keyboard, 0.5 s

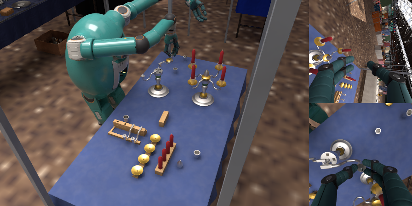R 97 873 1468, 7 100 2, 81 -7 58, 11, tips 0 -15 145, 12 12 146, -12 14 146. L 269 607 1427, 48 42 -77, 1 -88 -47, 30, tips 0 24 145, 12 -23 147, -12 -23 146. Base. Camera 1883, -1 66 75, 100 2 0

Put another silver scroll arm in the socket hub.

R> d2 f20 s1 i1 e1 x11
